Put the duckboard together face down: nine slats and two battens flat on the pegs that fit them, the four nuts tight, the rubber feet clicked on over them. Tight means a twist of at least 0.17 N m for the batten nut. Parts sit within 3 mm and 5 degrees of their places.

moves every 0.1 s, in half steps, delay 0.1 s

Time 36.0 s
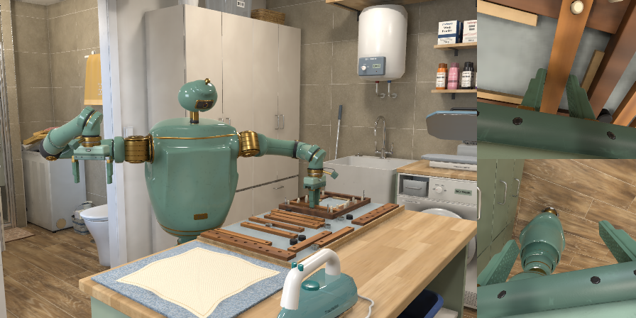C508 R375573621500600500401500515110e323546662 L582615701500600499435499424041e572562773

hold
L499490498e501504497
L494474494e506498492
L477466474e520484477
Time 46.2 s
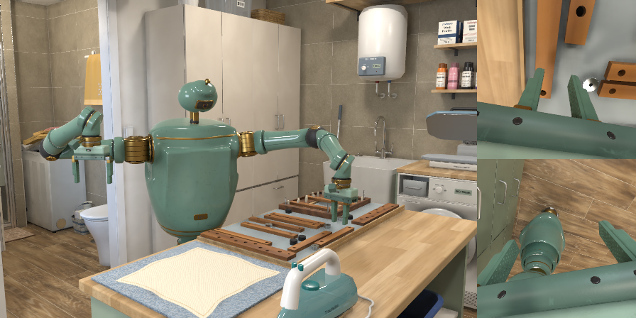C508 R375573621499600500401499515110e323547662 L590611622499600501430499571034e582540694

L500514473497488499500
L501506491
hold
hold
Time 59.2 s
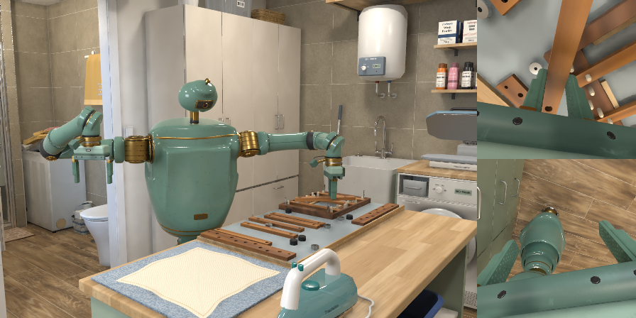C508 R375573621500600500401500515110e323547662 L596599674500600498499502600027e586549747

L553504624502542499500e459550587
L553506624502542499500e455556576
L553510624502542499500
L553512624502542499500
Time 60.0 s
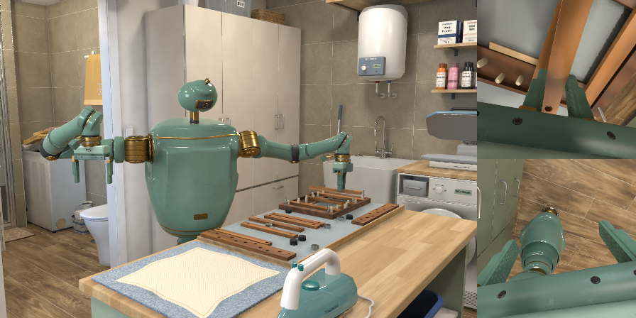C508 R375573621500600500401500515110e323546662 L617603725500600499555501583027e569569776

L517522539502514499500
L508514518
hold
hold
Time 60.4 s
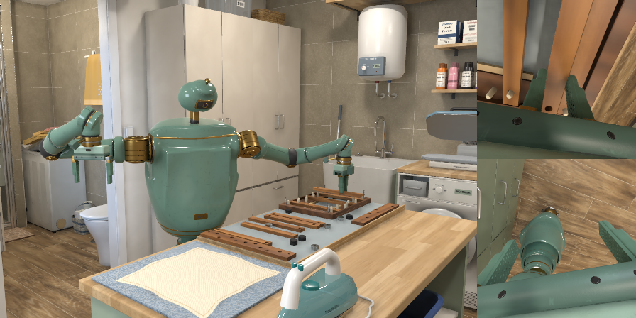C508 R375573621500600500401500515110e323546662 L621607735500600500565500576027e566573777

hold
L500512500
L500524500
L500528500
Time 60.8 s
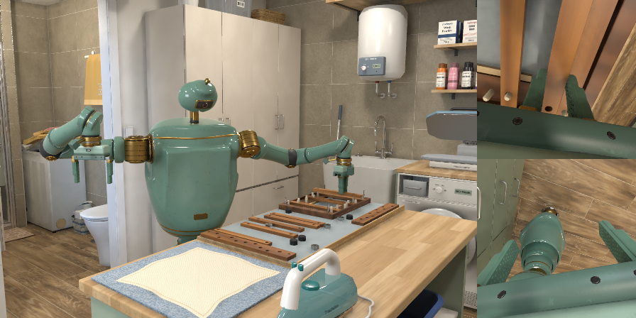C508 R375573621500600500401500515110e323546662 L621609735500600500565500576027e565574777

L500526500
L500518500
hold
hold
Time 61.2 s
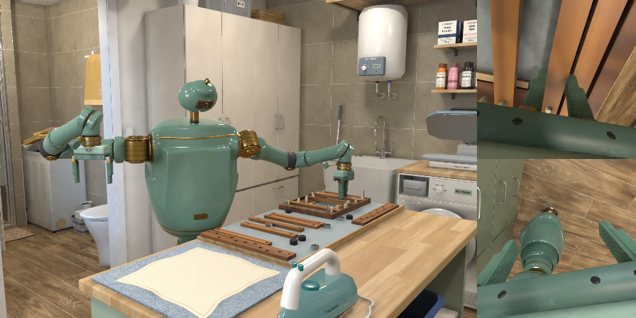C508 R375573621499600500401500515110e323546662 L621614735500600500565500576027e564577776

hold
L498500501500500500514
L498500501500500500511
hold
hold
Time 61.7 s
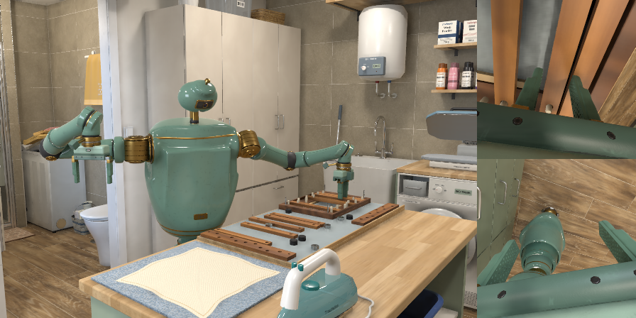C508 R375573621500600500401500515110e323546662 L621613735500600500565500576038e564577777

L494494494
L484482482
L464474461
L441476435e509478501
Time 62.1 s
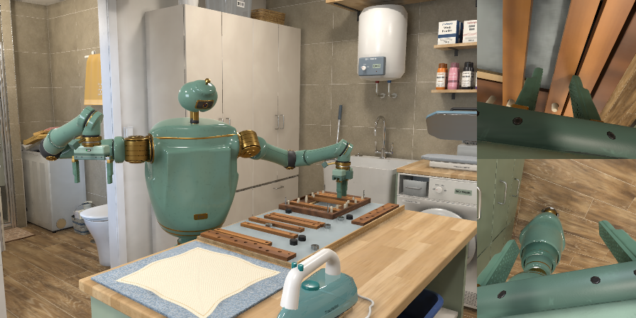C508 R375573621499600500401500515110e323546662 L619611732500600500565500576038e564576777

L424482415e513478496
L417488407e521476487
L413490408e529468478
L413492408e534468470
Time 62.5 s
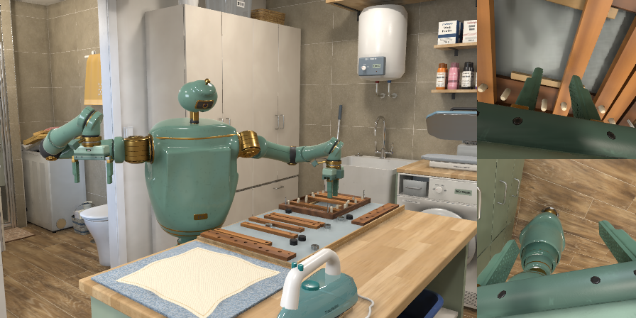C508 R375573621499600500401499515110e323547662 L605608717501600500565499576038e567570776

L413494407e542466455
L415496406e547466443
L415498406
L415498406
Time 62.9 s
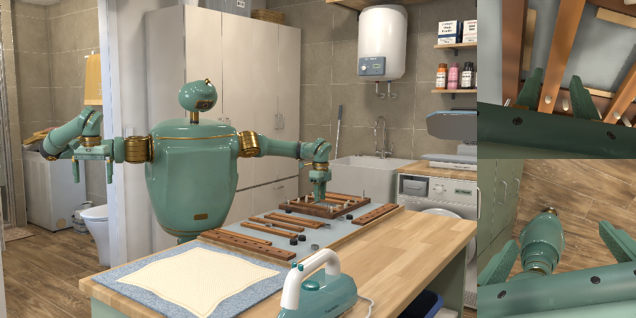C508 R375573621499600500401499515110e323547662 L585607694500600500565499576038e576563768

L415500406
L415500406
L413502407
L413504407e520440367
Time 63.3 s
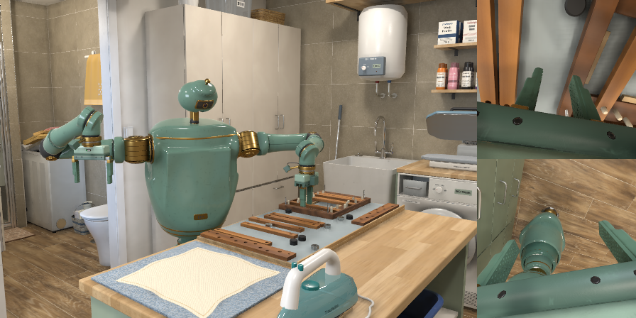C508 R375573621499600500401499515110e323547662 L567608675500600501565499576038e586550747

L415506406e503442362
L416506405e490448360
L421510412
L428514422
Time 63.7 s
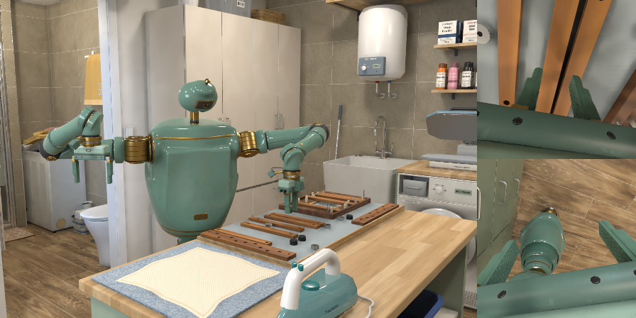C508 R375573621499600500401499515110e323547662 L551609657500600501565499576038e588538718

L445516442
L466516461
L482512478
L493506492
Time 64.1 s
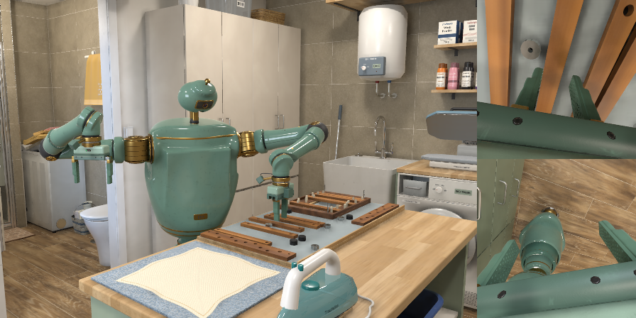C508 R375573621499600500401499515110e323547662 L539613644499600501565500576038e583536699

hold
hold
hold
L500508500
L502514499
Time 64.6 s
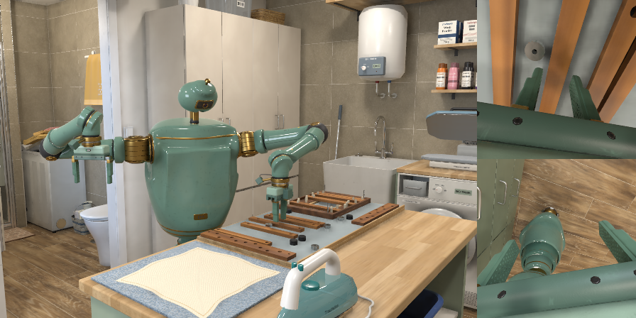C508 R375573621500600500401500515110e323547662 L539614644499600500565501576038e583537698

L503518501
L501516502
L500510500
L500504500
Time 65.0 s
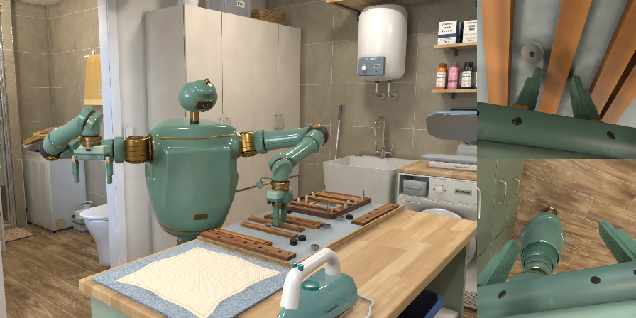C508 R375573621499600500401500515110e323547662 L539617644499600500565501576038e583539697

hold
hold
L498500501497500499462
hold
L501498502500500500500
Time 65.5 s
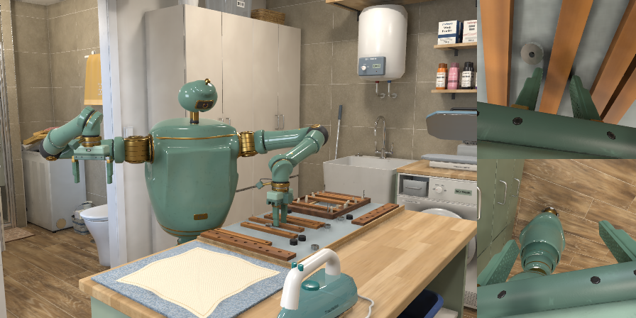C508 R375573621499600500401500515110e323547662 L539618643499600499565501576033e583539697

hold
L500492500
L500480500
L500468500
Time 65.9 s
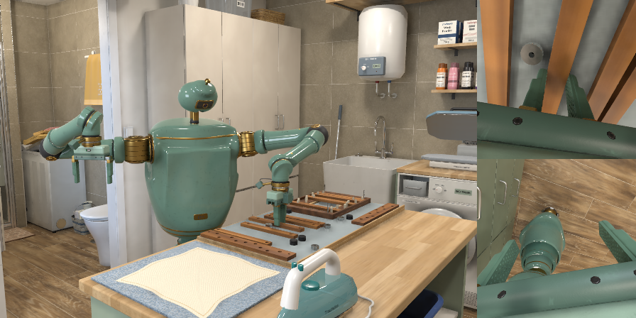C508 R375573621499600500401500515110e323547662 L539617644499600499565501576027e583539697

L500462500
L501470502
L499484503
hold
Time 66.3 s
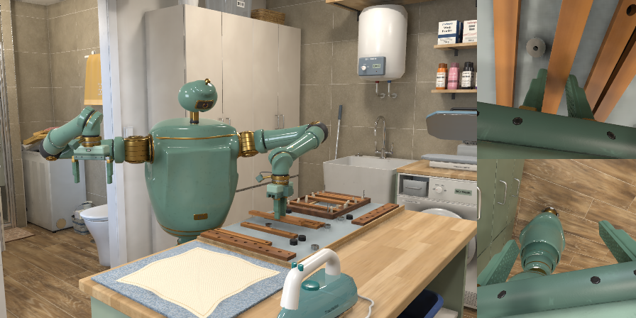C508 R375573621500600500401500515110e323547662 L539611644499600499565501576027e583535699

hold
hold
L510486511
L523472526
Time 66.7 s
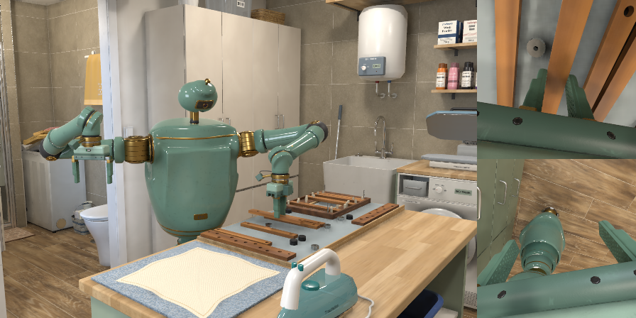C508 R375573621499600500401500515110e323547662 L539610644499600499565501576027e583535699

L544464551
L563466572
L574472585
L578480590
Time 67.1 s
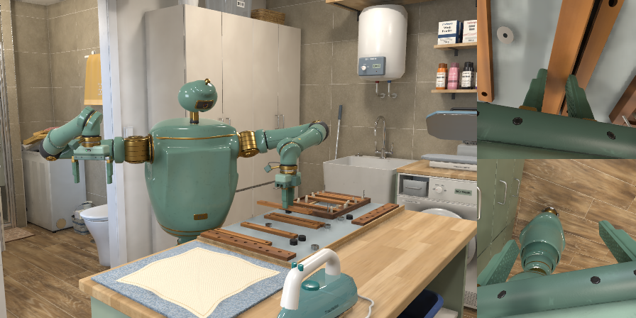C508 R375573621500600500401500515110e323547662 L550603656499600498565502576027e587536714

L579484592
L579488592
L580492592
L580496592
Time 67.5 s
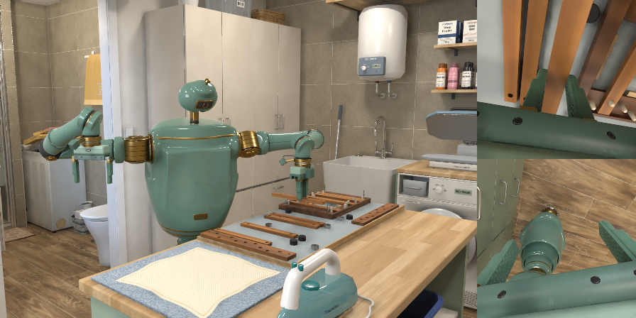C508 R375573621500600500401500515110e323547662 L566599675499600498565502576027e587546742

L580498592e460574591
L580502592e455570582
L580508590e453560570
L577516588e453542564
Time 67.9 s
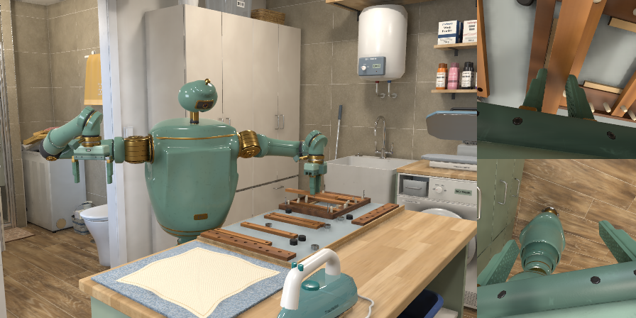C508 R375573621500600500401500515110e323547662 L583599694500600498565502576027e579562763

L567522577e459532549
L554528562e467528534
L536530541e477524520
L519528521
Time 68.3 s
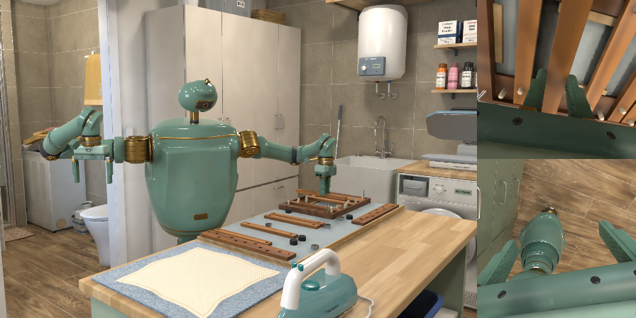C508 R375573621500600500401500515110e323547662 L596604709500600499565501576027e570570773

L506516506
hold
hold
hold
L501510502499500498500
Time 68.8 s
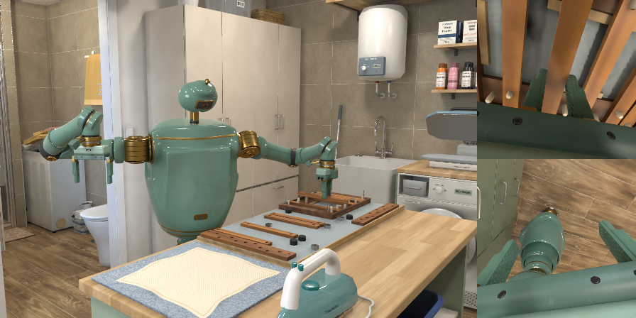C508 R375573621500600500401500515110e323547662 L597607710500600499565500576027e568573774

L501518502
L498522501
L498522501
L500522500
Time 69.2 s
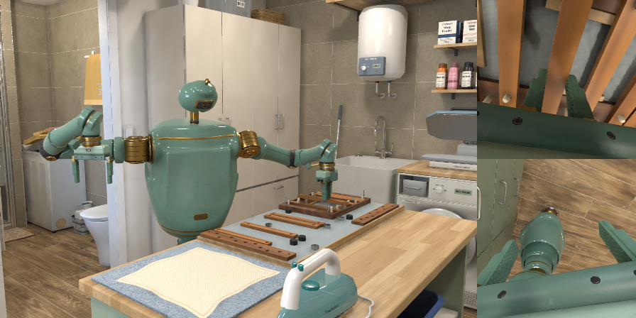C508 R375573621499600500401500515110e323547662 L597610711501600499565500576027e567575775

L500520500
L500514500e495514497
Le497510497
hold
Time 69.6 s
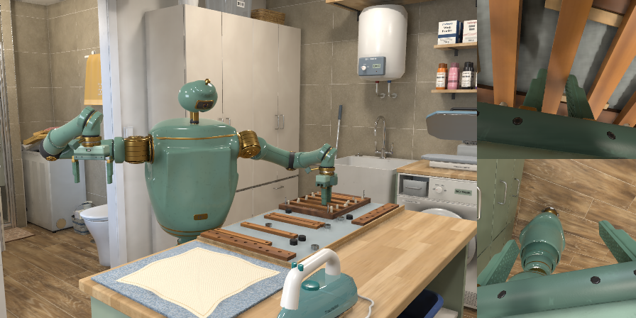C508 R375573621499600500401500515110e323547662 L597615711501600499565500576027e566577775

hold
L501500502500500500514
L501500502500500500508
L500500500
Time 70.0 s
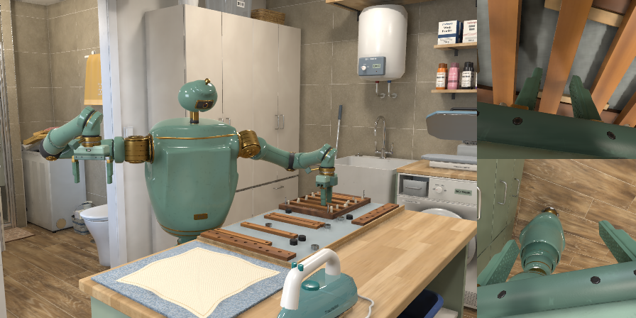C508 R375573621499600500401500515110e323546662 L597615711501600499565500576041e566578774

hold
L497496499
L491482490
L480468477500500500465
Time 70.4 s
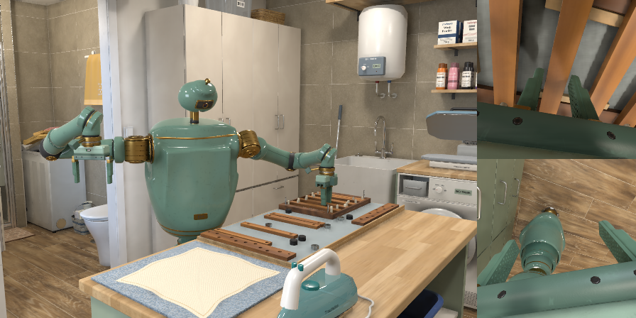C508 R375573621499600500401500515110e323547662 L597614710501600499565500576035e566578774

L455466447e534462476
L432474419500498500500e550454452
L420484404e559440435
L417490401e561422423
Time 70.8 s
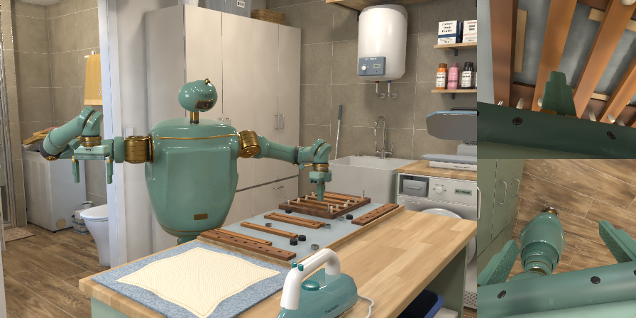C508 R375573621499600500401499515110e323547662 L586608697501600499564499577000e573570769

L415494401e559410405
L413500400499500503500e549412387
L412506398e537422370
L417508401499498503500e522430362
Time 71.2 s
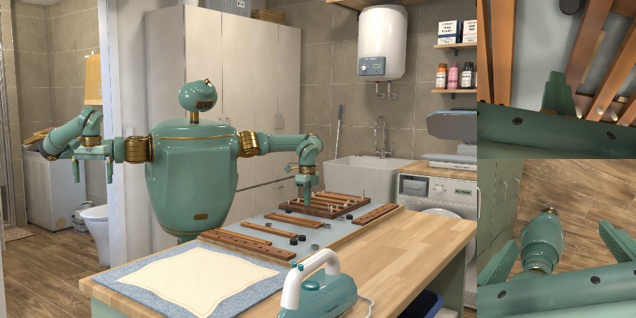C508 R375573621499600500401499515110e323547662 L568608676501600500564499577000e586552750

L425512411e508444369
L435516424
L455520447
L473518469
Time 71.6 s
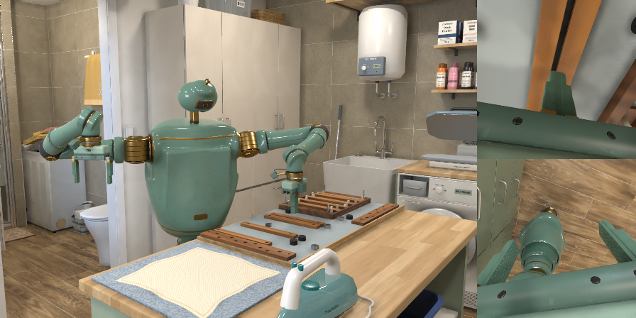C508 R375573621499600500401499515110e323547662 L553612658500600501564499577000e589540722

L489512487
hold
hold
hold
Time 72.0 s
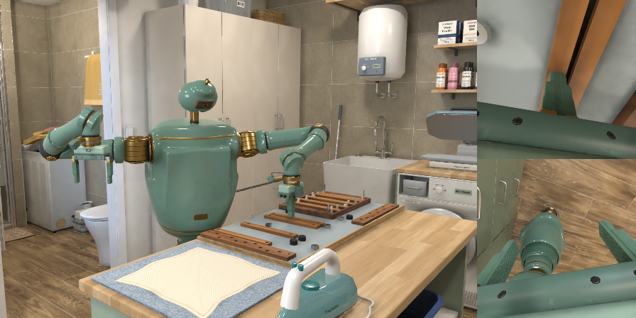C508 R375573621499600500401500515110e323547662 L551614656500600500563500577000e588539715

L499510498
L500522500498500501500
L500520500
hold
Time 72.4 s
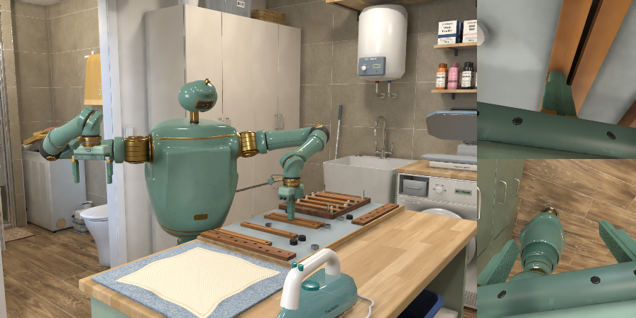C508 R375573621500600500401500515110e323547662 L551616656499600499563501577000e588540715

L496504495
L492504490
L490504489
L491504490
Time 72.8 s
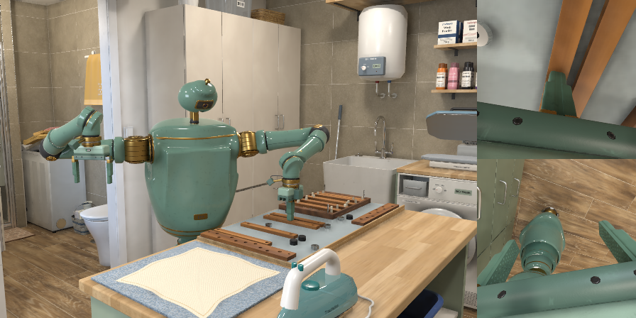C508 R375573621500600500401500515110e323547662 L550617654499600499563501577000e588540714

L494496494
L497490497500500500538
L499484498
L500482500
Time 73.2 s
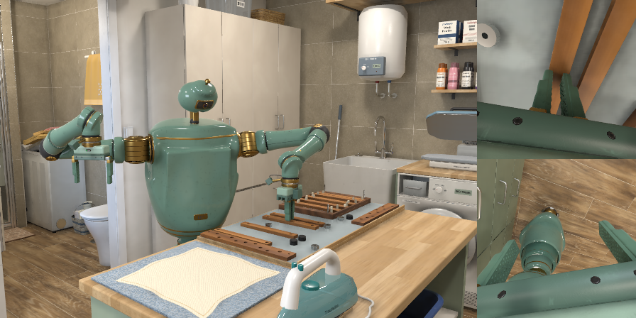C508 R375573621499600500401500515110e323547662 L549615653499600499564501577028e587539712

hold
hold
hold
L501506502
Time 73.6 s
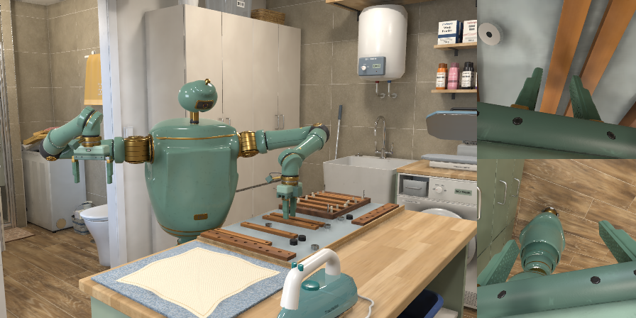C508 R375573621499600500401500515110e323547662 L549614653499600499564501577038e587539712

L501514504500500500503
L501518504
L501516502501500502496
L500510500
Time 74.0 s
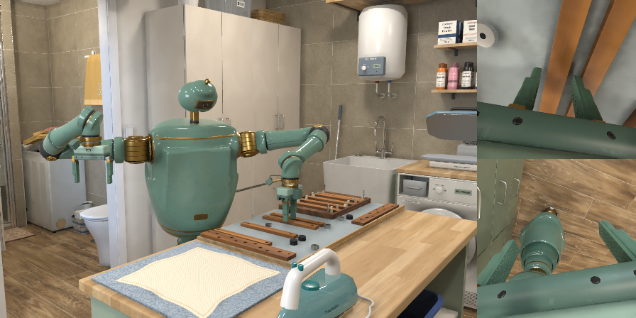C508 R375573621499600500401500515110e323547662 L549617653499600499564501577041e587540712

L500504500500500500500
hold
hold
L501498502500500500464
hold
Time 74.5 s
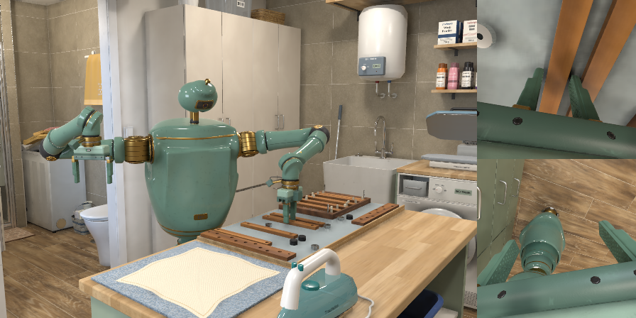C508 R375573621500600500401500515110e323547662 L549618653499600500563501577036e588541712

hold
L498500501
L498498501
L500486500
L500472500
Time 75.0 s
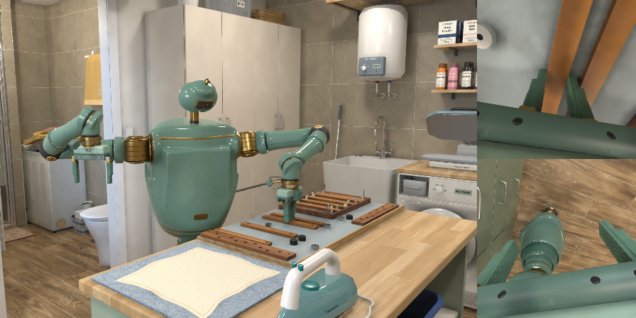C508 R375573621499600500401500515110e323547662 L549617653499600500564501577027e588541712

L500464500
L499464503
L500476500
L500492500
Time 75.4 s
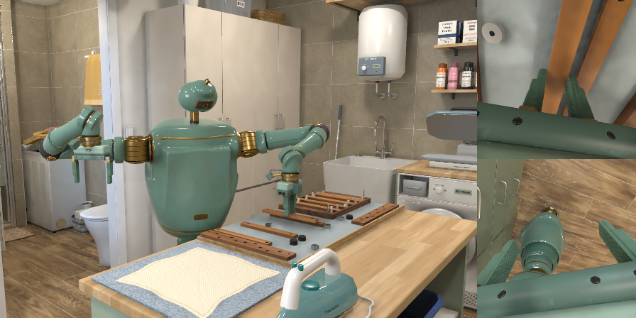C508 R375573621499600500401500515110e323547662 L549611653499600499564501577027e587538713

hold
hold
hold
hold
L508480512
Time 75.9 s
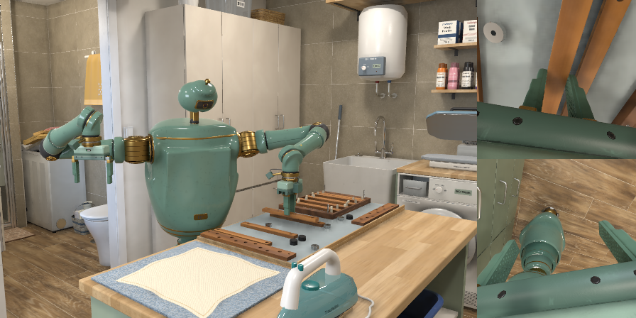C508 R375573621499600500401500515110e323547662 L549610653499600500564501577027e587538713

L519462527e504490543
L541456556e509504585
L563460583
L575470600
